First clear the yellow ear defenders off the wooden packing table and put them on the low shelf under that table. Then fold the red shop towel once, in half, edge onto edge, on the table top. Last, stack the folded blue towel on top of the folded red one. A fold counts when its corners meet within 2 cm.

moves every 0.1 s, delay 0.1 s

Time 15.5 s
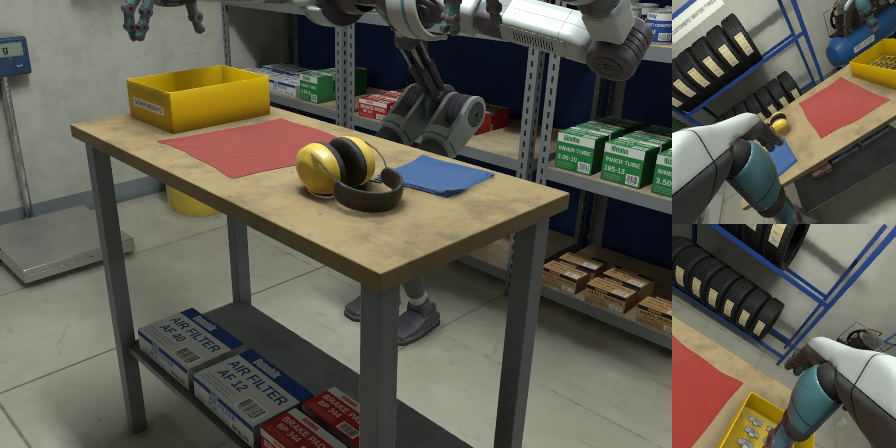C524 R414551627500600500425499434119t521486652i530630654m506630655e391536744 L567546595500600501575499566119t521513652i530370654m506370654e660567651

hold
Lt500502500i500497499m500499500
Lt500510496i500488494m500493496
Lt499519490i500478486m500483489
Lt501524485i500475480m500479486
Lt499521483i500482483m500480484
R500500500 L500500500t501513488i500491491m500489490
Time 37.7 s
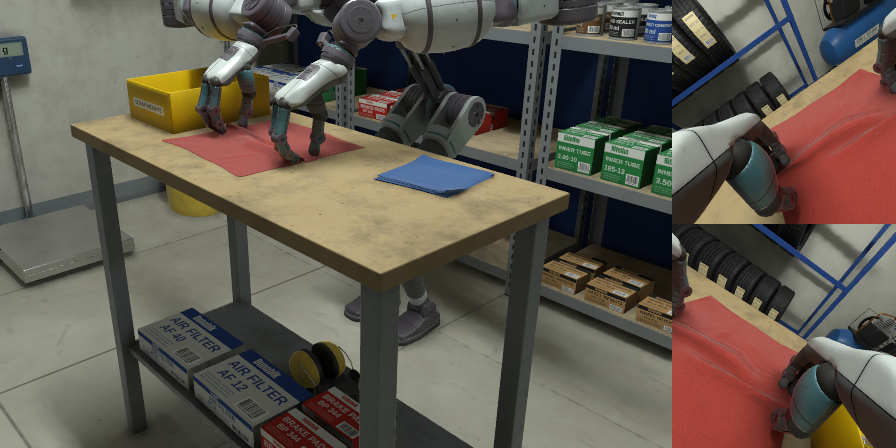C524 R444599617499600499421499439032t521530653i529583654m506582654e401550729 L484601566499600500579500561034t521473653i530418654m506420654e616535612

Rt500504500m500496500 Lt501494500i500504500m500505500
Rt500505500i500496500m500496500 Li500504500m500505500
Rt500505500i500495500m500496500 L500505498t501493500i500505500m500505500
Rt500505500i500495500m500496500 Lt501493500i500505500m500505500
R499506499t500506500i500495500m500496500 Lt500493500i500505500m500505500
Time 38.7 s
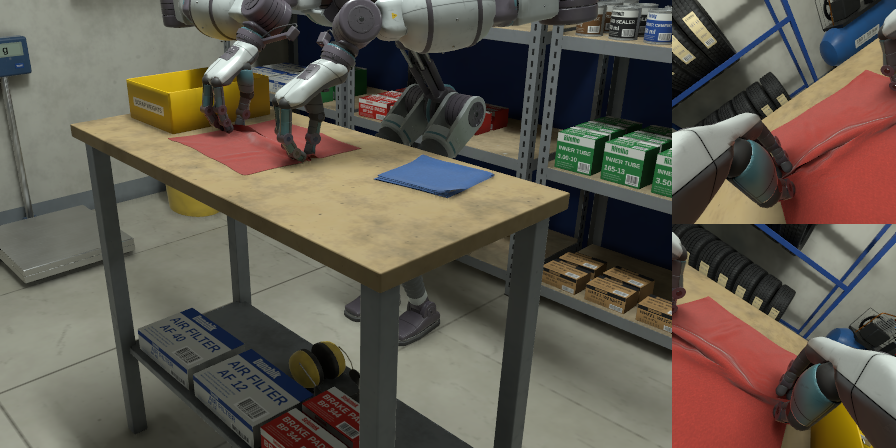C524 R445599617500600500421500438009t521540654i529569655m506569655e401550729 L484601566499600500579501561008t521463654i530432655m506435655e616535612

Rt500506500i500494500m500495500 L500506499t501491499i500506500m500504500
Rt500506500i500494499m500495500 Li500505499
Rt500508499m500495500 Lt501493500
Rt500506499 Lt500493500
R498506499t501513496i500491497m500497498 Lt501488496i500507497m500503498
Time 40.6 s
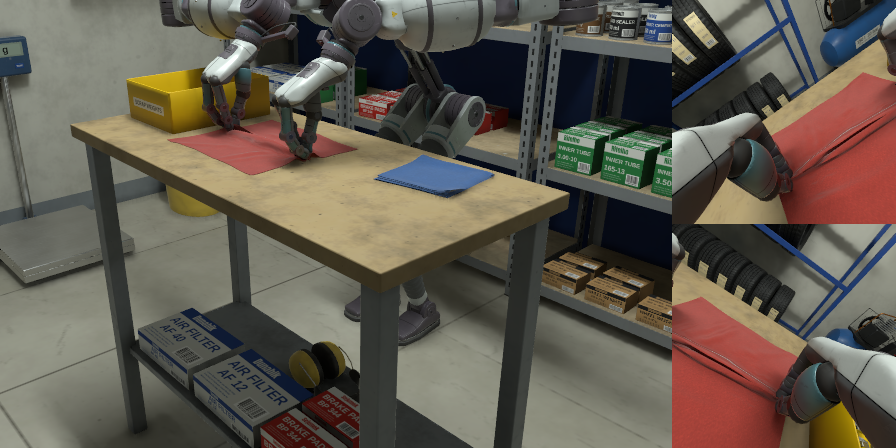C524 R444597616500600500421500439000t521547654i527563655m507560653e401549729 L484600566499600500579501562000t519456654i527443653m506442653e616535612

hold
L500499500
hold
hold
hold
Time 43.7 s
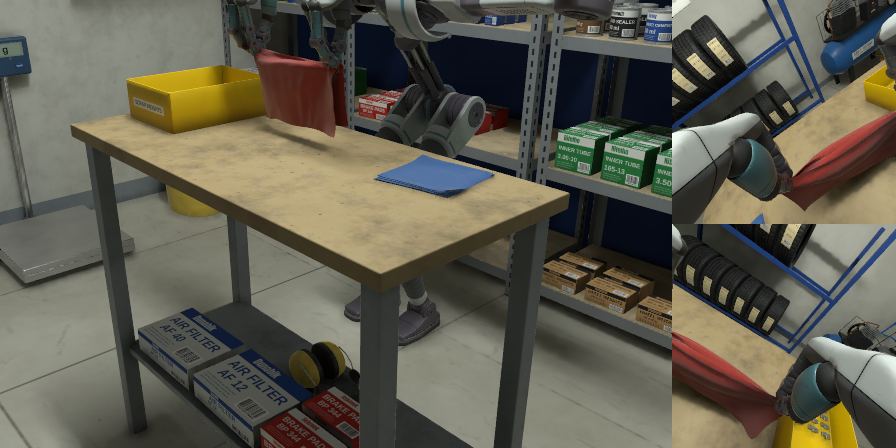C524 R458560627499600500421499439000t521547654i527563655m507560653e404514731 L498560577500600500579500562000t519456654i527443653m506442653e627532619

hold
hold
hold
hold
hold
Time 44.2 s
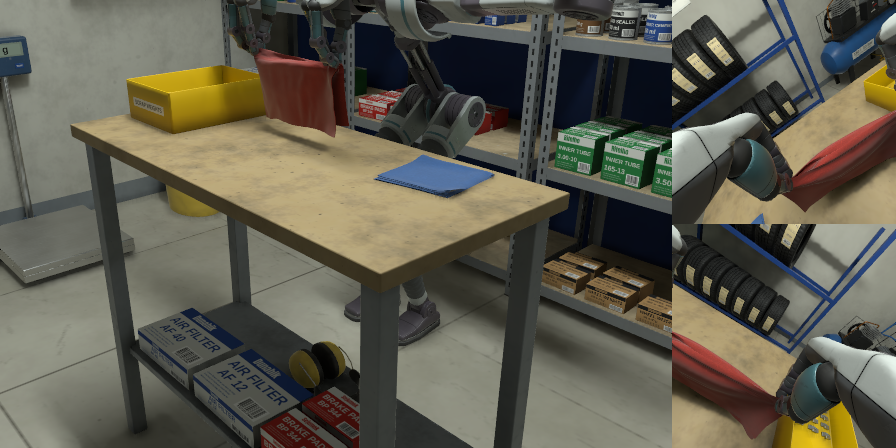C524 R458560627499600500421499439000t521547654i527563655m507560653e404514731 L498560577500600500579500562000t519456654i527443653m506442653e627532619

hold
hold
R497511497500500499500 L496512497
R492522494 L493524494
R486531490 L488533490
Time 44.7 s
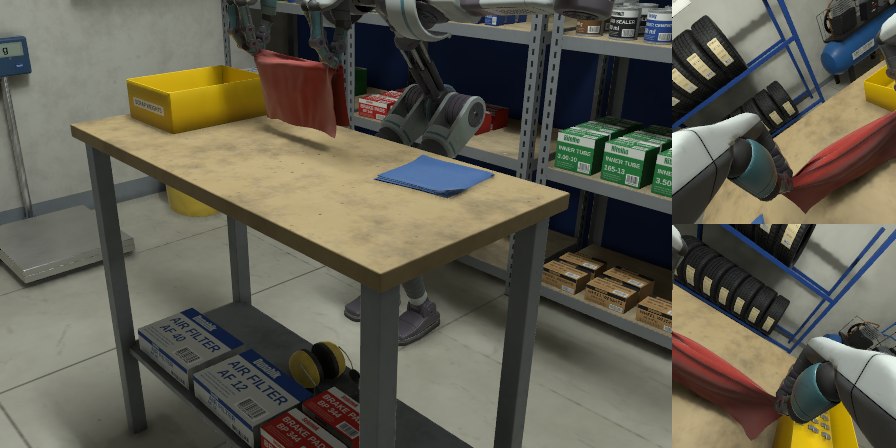C524 R458561627500600500421500439000t521547654i527563655m507560653e404515731 L497561577500600500579500562000t519456654i527443653m506442653e627532618

R482532486 L484534487
R480532484 L481534485
R479531484 L479532483
R479531483 L478531482e480499489
R478531483 L477532482
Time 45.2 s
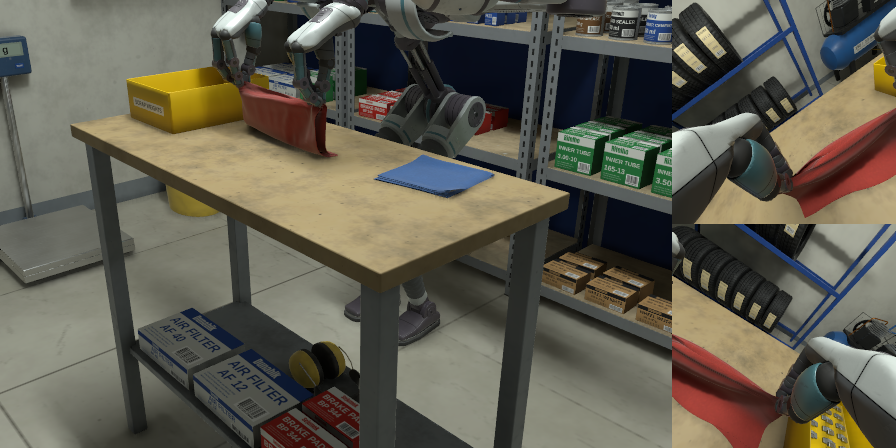C524 R449577620500600500421500439000t521547654i527563655m507560653e402524730 L489579570501600500579499562000t519456654i527443653m506442653e621531615

R478530482 L477531481
R478528482 L477528481
R477525482 L476525481
R477522483 L476523482
R480518484 L478519483
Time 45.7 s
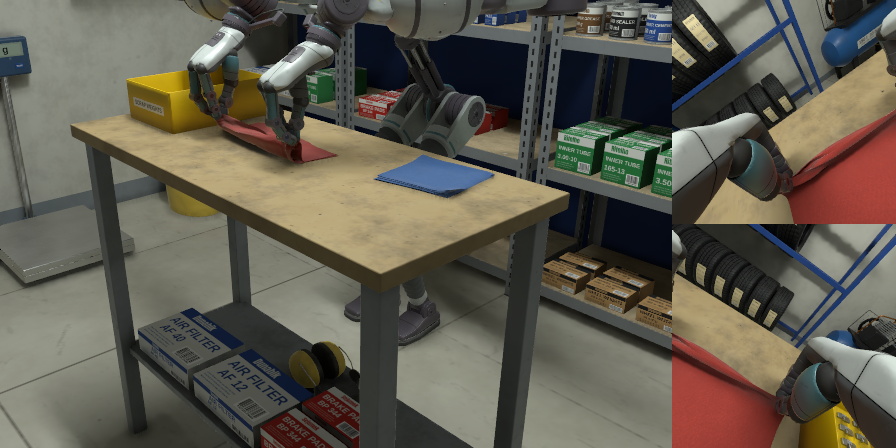C524 R438592611500600501421501439000t521547654i527563655m507560653e402533729 L477594561501600500579499562000t519456654i527443653m506442653e608530609

R483514486i502480492m500494497 L482514486t505470489i502513494
R490508492t503518493i502490496m499502499 L489508491t504480493i502505498m500497499
R495503496t501497498i502512501m499512500 L495503495t503500498i503486502m500484502
R498500498t501484499i503523500m499527502 L498500497t503513499i501472502m500469504e499505499
R498500498t501480500i502525499m500522501 L497499498t502519501i502473501m500475502e498504499
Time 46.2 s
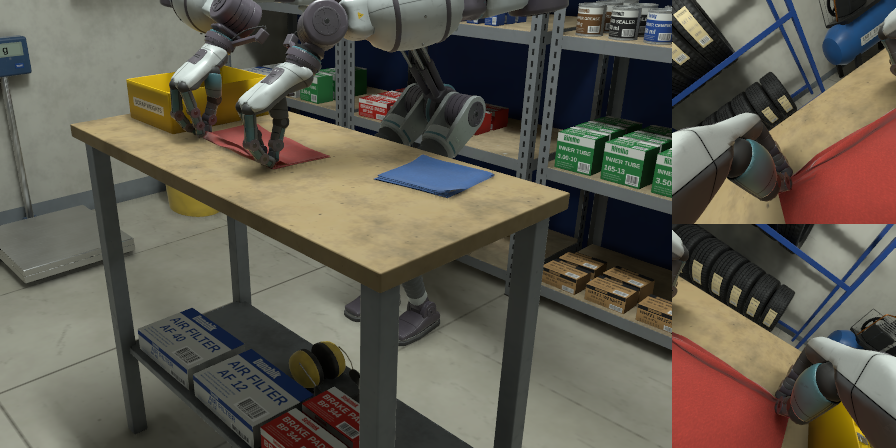C524 R430599605500600500421501439000t521546653i528564655m506563653e402537727 L469601555501600500579499562000t520452652i528439654m506437653e598529606

R497500497t500483501m500515501 L497501498t500517501i501482500m500485499
R496500496t500493500m500506500 L496500497i501493499
R494499496t500499500i500502500 L495500496t500503500i500498500
R493499495 L493499495i500499500
R492500493 L491500493
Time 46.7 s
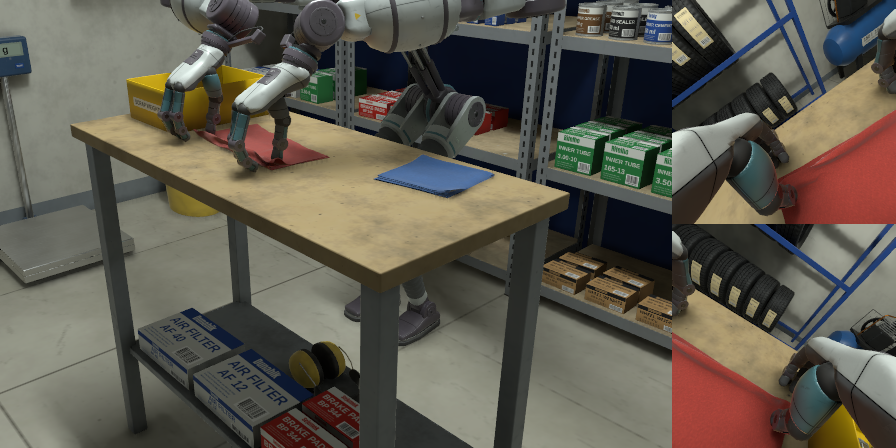C524 R428599604500600500421500439040t521527653i530589654m506588655e403537727 L467601553500600500579500562040t521472653i530412654m506412654e596530606

R491499492 L490499492
R489492491 L489493491
R488481491 L489484491
R490467494 L498472494500498500500
R495456499 L510466499500495500500
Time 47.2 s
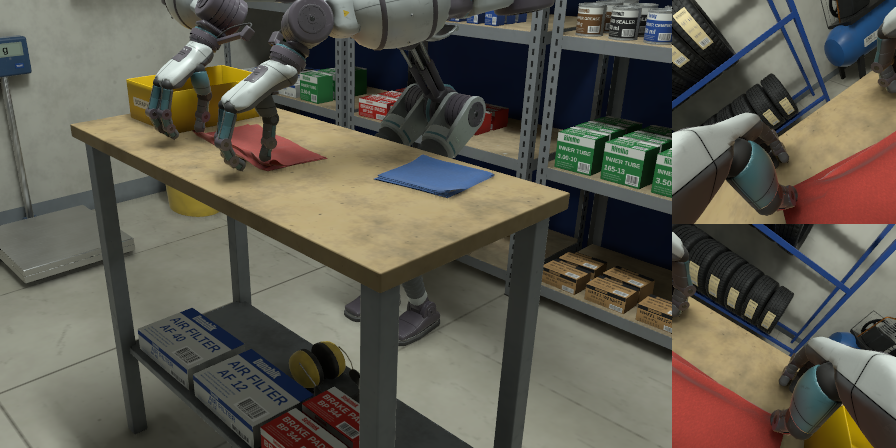C524 R423595600500600500421500439040t521527653i530589654m506588655e404536725 L462598549501600500579500562040t521472653i530412654m506411654e590528604

R499449506 L530472503500489500500
R501446513 L544484506500484500500e538504510
R502448520 L552494507500482500500
R503451527 L552497508500482500500
R504461538 L553497508500482500500
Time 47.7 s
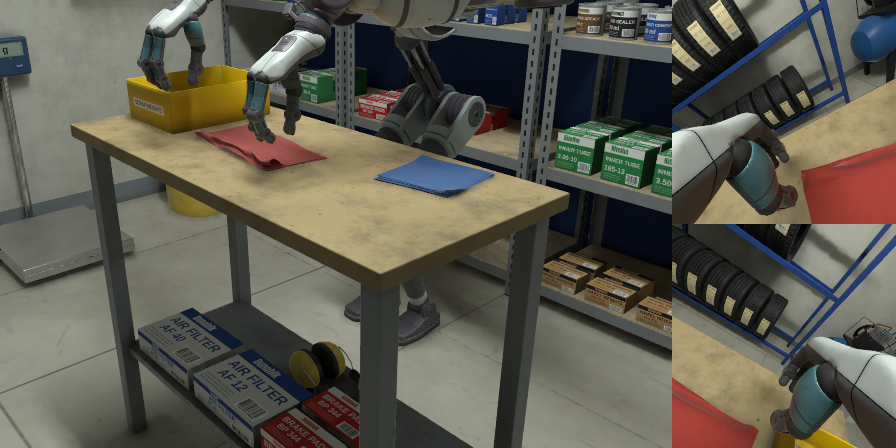C524 R422570604500600499421500439040t521528653i530589654m506588655e403523729 L478586550500600500564500577040t521472653i530412654m506411654e604527608

R504468547 L552496509500482500500
R505478553 L552497509500482499500
R506484556501500499500 L552498508501482499500
R506489557 L553500507501482499500
R505489556 L553502507501482499500
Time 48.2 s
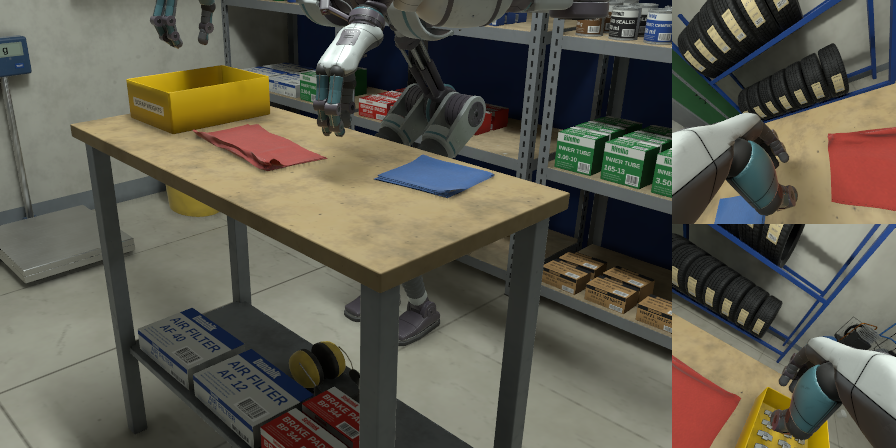C524 R425554628500600499421499438040t521528653i530589654m506588655e393514748 L505585554499600499537501593040t521472653i530412654m506411654e625534617

R505489555 L552505508500482499500
R505490552 L551507508500483499500
R504493540 L549511507501483499500
R503495527 L546513505501484499500
R502499513 L535513504501488499500
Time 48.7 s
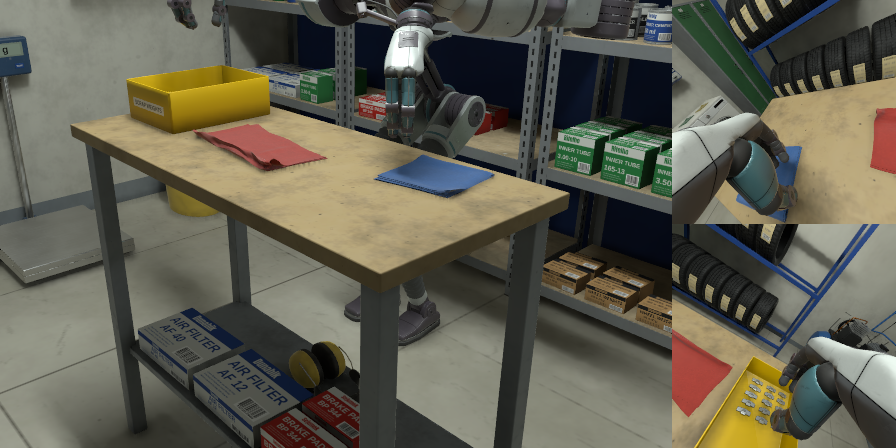C524 R428549654500600498421499439040t521528653i530589654m506588655e386511767 L532587558499600499506501600040t521472653i530412654m506411654e641545628

L524510503501492499500
L511506501500496498500
L503502500
hold
hold
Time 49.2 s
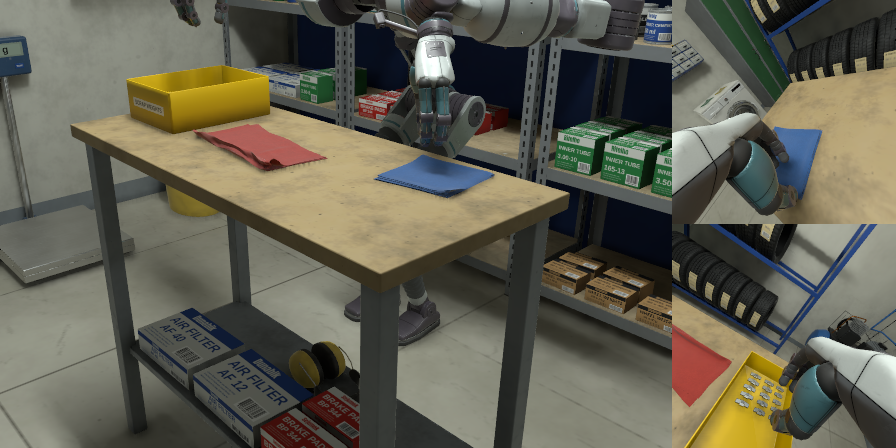C524 R429549658500600500421500439040t521528653i530589654m506588655e385511770 L542591559500600499493501600040t521472653i530412654m506411654e646550632

R507502492500501501500t500502500m500498500
R516505483499501502500t500506500i500496500m500494500
R526509472498501503500t500509500i500492500m500491500 L501501499
R532512466497501504500t500511500i500490500m500490500 Le501497500
R534516464497501504500t500511500i500489500m500489500
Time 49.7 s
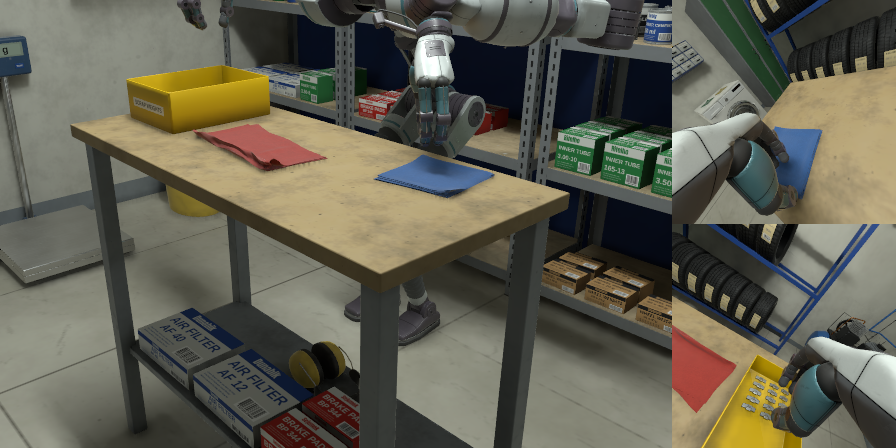C524 R434550651498600499420498439031t522533653i530585654m506583655e388510761 L542591559501600500493501600040t521472653i530412654m506411654e646550632

R533520466497501504500t500509500i500490500m500494500
R529527469497501504500t500503500i500496500m500495500 L499499500
R525532473497501504500i500498500m500499500
R520538479497501503500t500503499i500498499m500497499
R515541484t500501500i500499500m500499500
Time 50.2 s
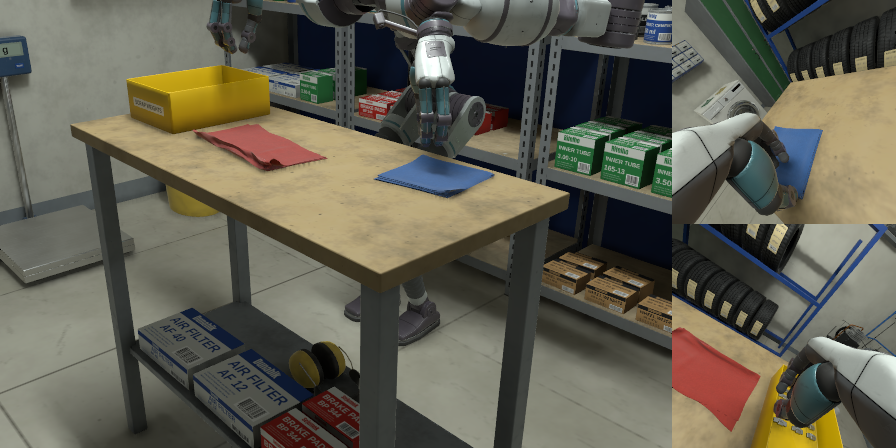C524 R449562634491599495420489441009t522543653i530574654m506572655e399513739 L543591559501600500493500600040t521472653i530412654m506411654e646549632

R510544490498500501500t500501500m500499500
R506545494t500505498i500497499m500498499
R503544497t500501500i500499500m501500500
R501541499t500501500m500499500
R500533501t500503500i500499500m500499500
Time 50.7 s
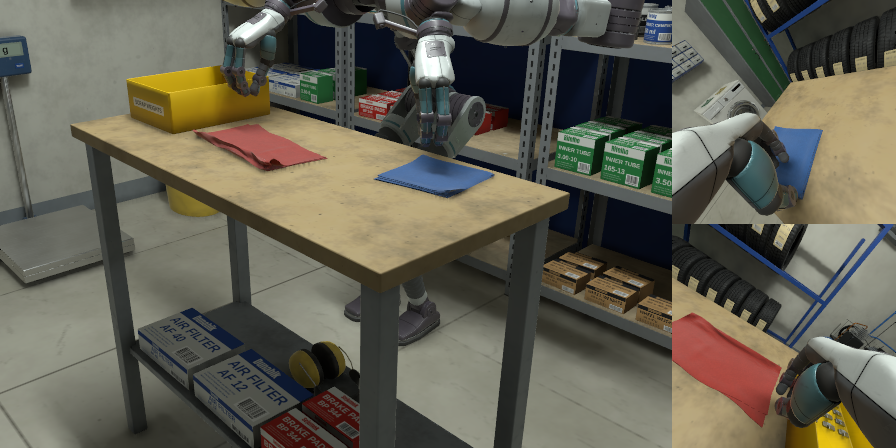C524 R454585628489599492420487442003t522547652i530571654m506570654e401524731 L542591559501600500493500600040t521472653i530412654m506411654e646549632

R500523501t500499500i500500501m500501500
R500512500
Rt500497501
hold
hold
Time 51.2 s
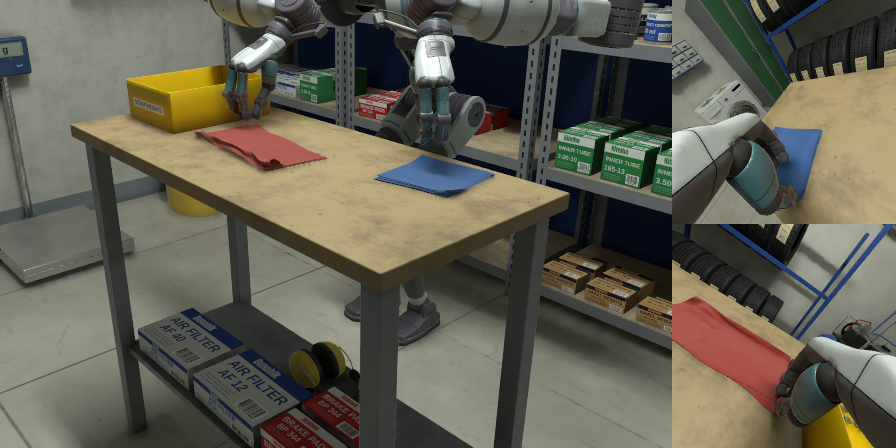C524 R454595628489599492420487442006t522545653i530571655m506571654e401530730 L542591559501600500493500600040t521472653i530412654m506411654e646549632

R500501501500500501500
R501503501499500502500
R503505501498500503500
R503505501498500503500
R502505501498500503500
R501504500
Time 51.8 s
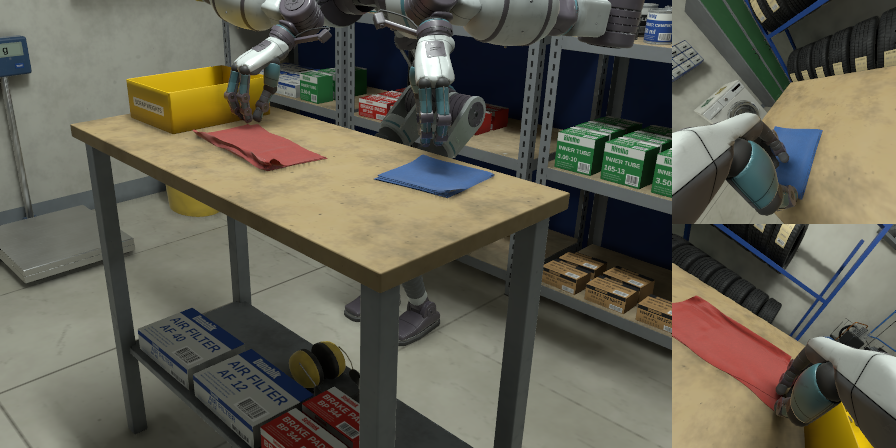C524 R455597629486598490420483442006t522545653i530571655m506572654e402530729 L542591559501600500493500600040t521472653i530412654m506411654e646549632

R500503500
R500502500
R500502500
R500502500
R500503500
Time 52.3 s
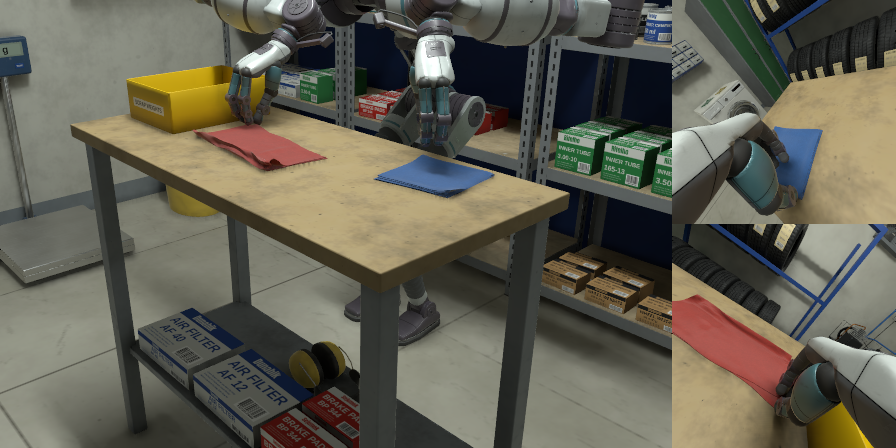C524 R455598629484598489420481443005t522545653i530571655m506572654e402531728 L542591559501600500493500600040t521472653i530412654m506411654e646549632

R500500500t500499500
hold
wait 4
R500500499501500499500
R499500498501500498500
R499501497501500497500
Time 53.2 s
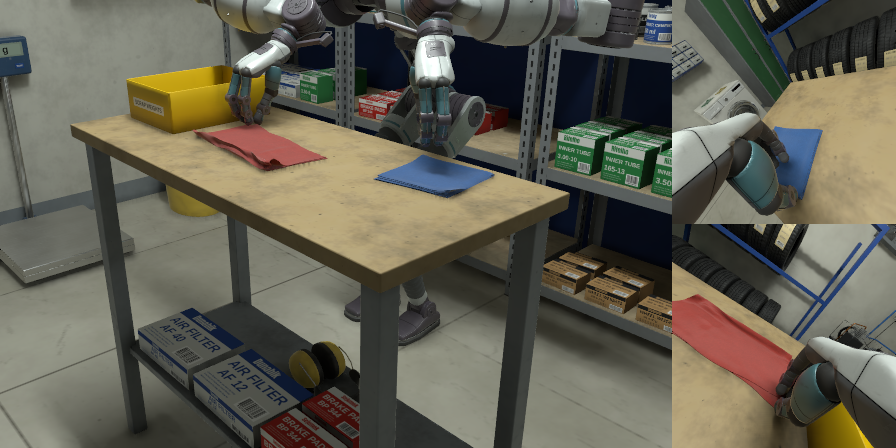C524 R455598629485598490420482442006t522545653i530571655m506572654e402531728 L542591559501600500493500600040t521472653i530412654m506411654e646549632

hold
hold
hold
R500501500
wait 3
R498499500501500500500
R497498499502500498500
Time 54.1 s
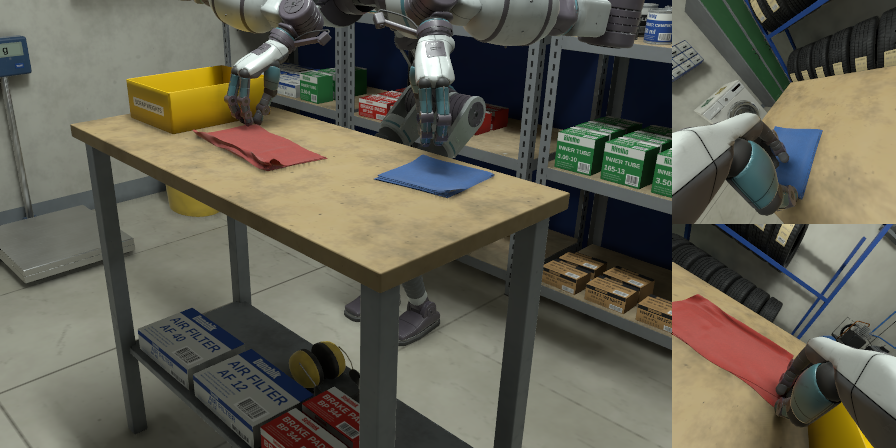C524 R455598628487599490420484442006t521545653i530571655m506572654e402532728 L542591559501600500493500600040t521472653i530412654m506411654e646549632

R494498498504501496500
R492500498504501494500
R494502499503500495500
R497504500
hold
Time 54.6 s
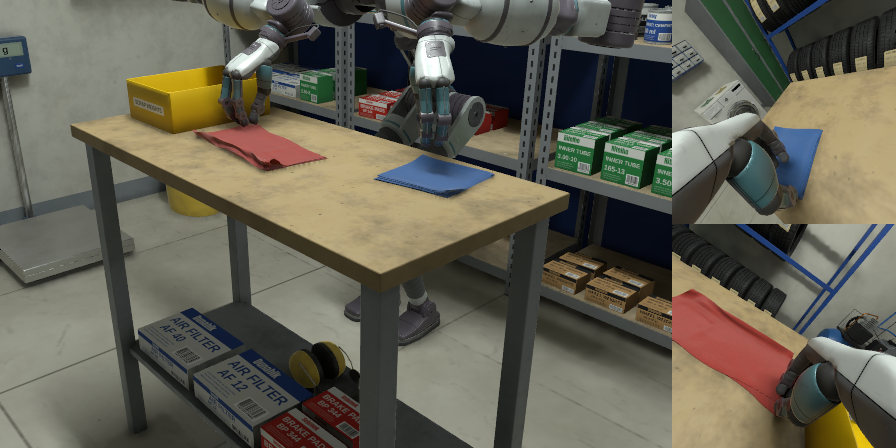C524 R452599628494600496419493442006t522545653i530571655m506572654e400532730 L542591559501600500493500600040t521472653i530412654m506411654e646549632

R501501500t500501500i500496499m500499500
R502501501t500505500i500493499m500495500
R503501502
R503501502t500504500i500495500m500495500
R503501502t500504500i500495500m500495500
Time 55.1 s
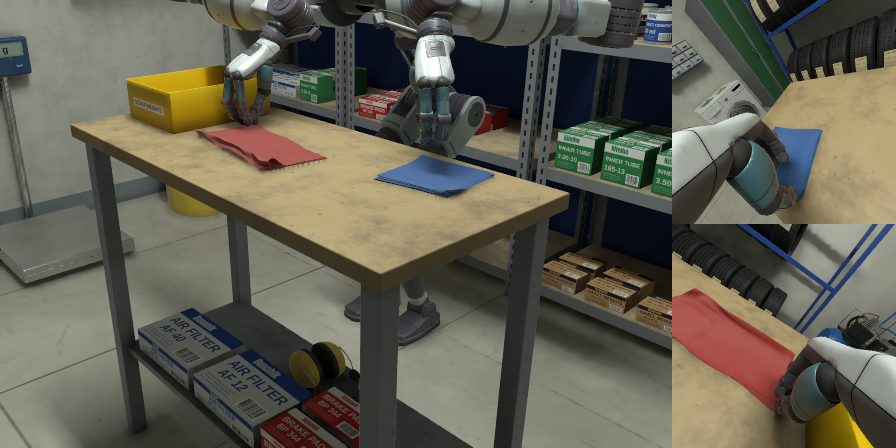C524 R453599628494600496419493442000t522549653i530566655m506567654e400533730 L542591559501600500493500600040t521472653i530412654m506411654e646549632

Rt500504500m500495500
Rt500504500i500495499m500495500
Rt500503499m500499499
Rt501507498i499493498m500499499
Rt501510497i499490497m500498499
Rt501512496i499490496
Rm500497499
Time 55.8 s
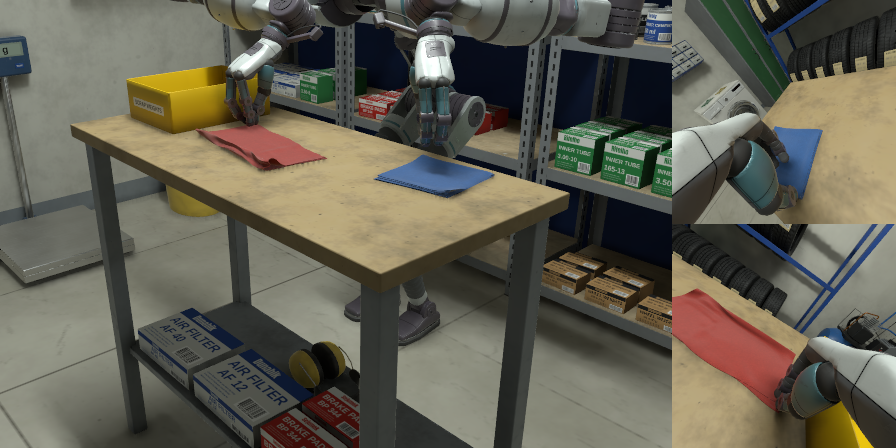C524 R454599629494600496419493442000t521551654i530563655m506562654e400533730 L542591559501600500493500600040t521472653i530412654m506411654e646549632

R500499500
R500496500i499491497
R500493500t501506498i499495498m500501499
R500491500t501498499i499502499m500507500
R500486500t501494499i499502498m500507499
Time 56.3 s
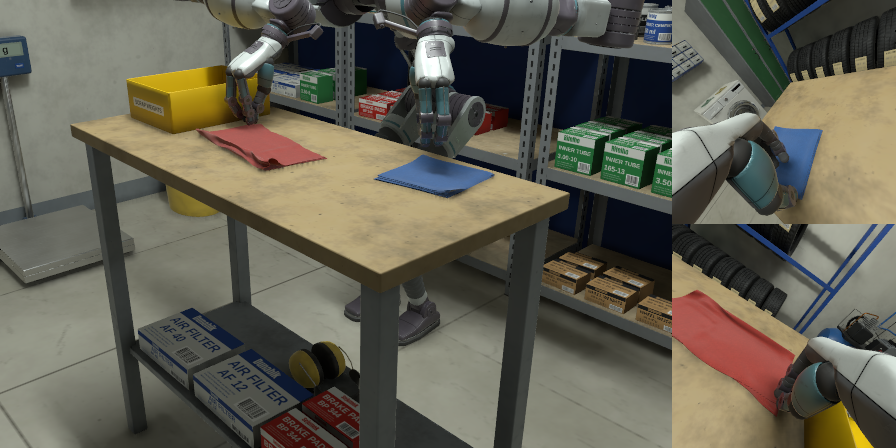C524 R454598629494600496419493442000t520551653i530563655m506562654e400532730 L542591559501600500493500600040t521472653i530412654m506411654e646549632

R500483500t501495500i500510501m500509501
R500487500i500509500m500505501
hold
hold
hold
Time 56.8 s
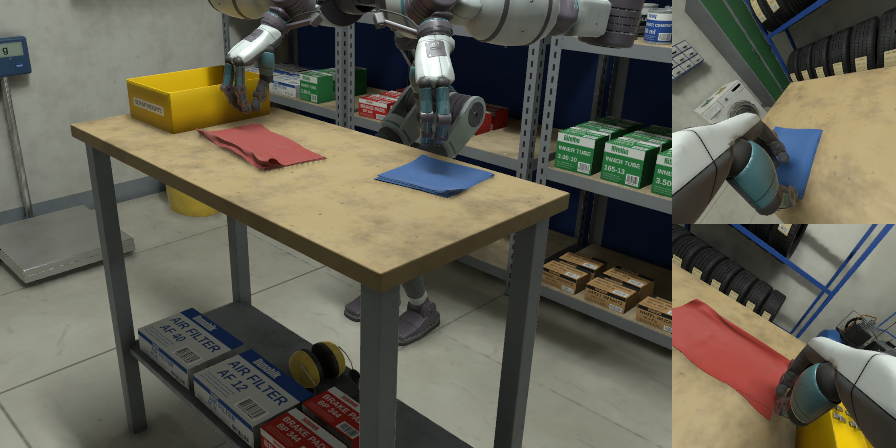C524 R454592629494600496419493442006t521544653i530571655m506571655e400529731 L543591559501600500493500600040t521472653i530412654m506411654e646549632

R500507500
R500514500500501500500
R500517500
R500514500
R500509500
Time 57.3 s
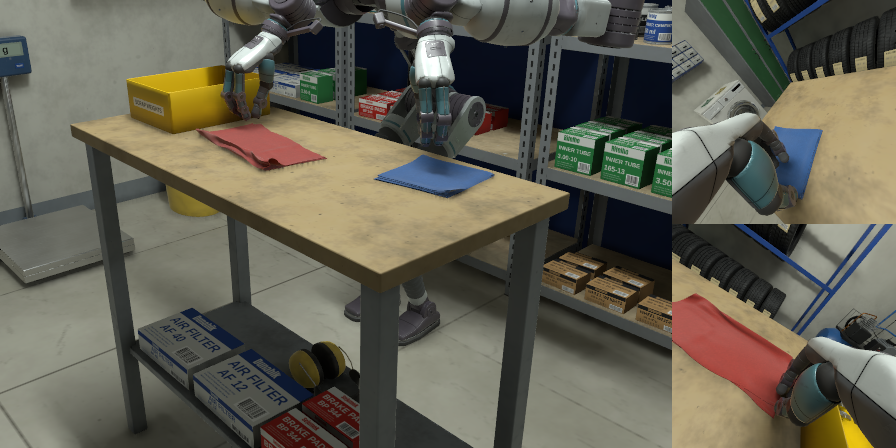C524 R454596629494600496418493443007t521544654i529572655m506571655e400531730 L542591559501600500493500600040t521472653i530412654m506411654e646549632

R500505500
hold
R500501500t500503500i500497500m500498500
R501501501t500507500i500493500m500495500
R502501502m500495500
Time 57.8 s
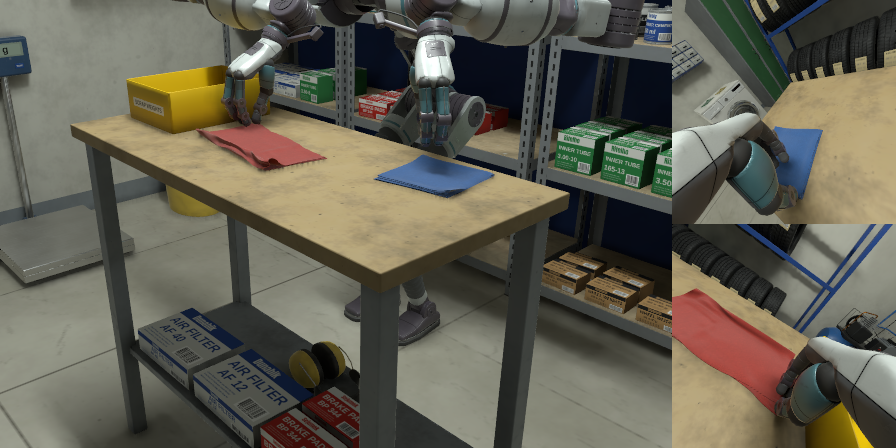C524 R454599629494600496418493443006t521545654i529572655m506571655e400533730 L542591559501600500493500600040t521472653i530412654m506411654e646549632

R503501502t501506500i500492499m500494500
R503501502t501506500i500493499m500494500
R503501502m500494500
Rt501505498m500499499
Rt501510497i500491497m500497498
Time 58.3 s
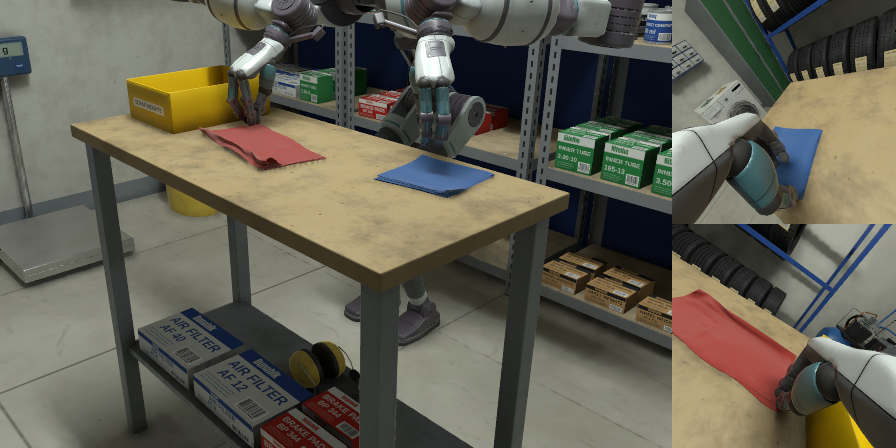C524 R455599630494600496418493443000t521551654i530565656m506563655e400533730 L542591559501600500493500600040t521472653i530412654m506411654e646549632

Rt502514496i500489497m501496498
R500499500t502514496
R500496500i499491497m500497499
R500492500t501506497i499496498m500502499
R500488500t501493499i500506500m500508500
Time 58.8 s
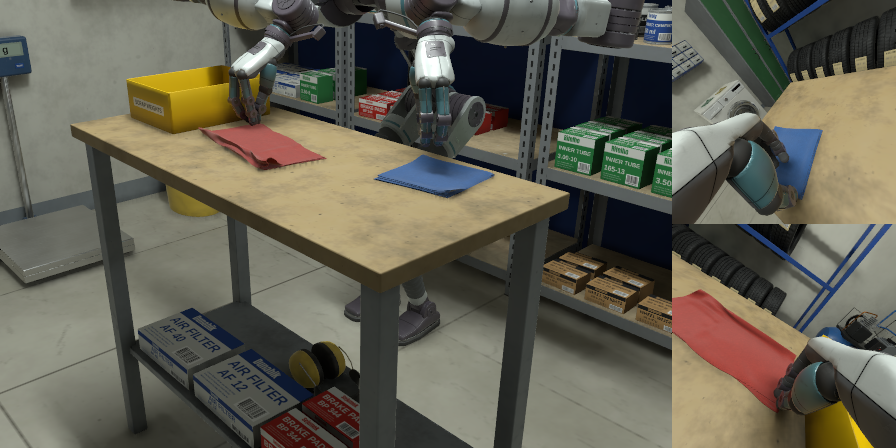C524 R455598630494600496418493443000t521553654i531564655m506562655e401532730 L542591559501600500493500600040t521472653i530412654m506411654e646549632

R500479500t501490499i499512499m500513501
R500468500t501489500i500512500m500513500
R499455500501500499500t500490500i499509500m500509500
R498447500
R494443504501500498500m500502500
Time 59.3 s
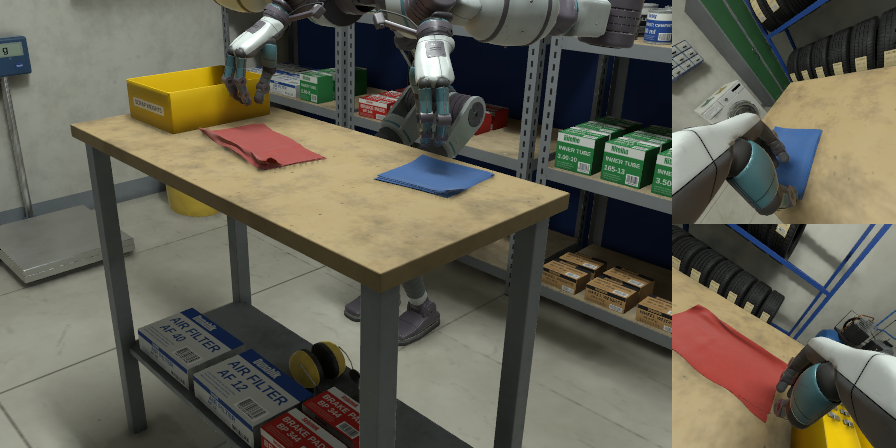C524 R455585630495600496418494443014t522541653i530577655m506576654e401525731 L542591559501600500493500600040t521472653i530412654m506411654e646549632

R489445510
R481450518502499498500
R474457525
R467467531501498498500
R463476536501498498500
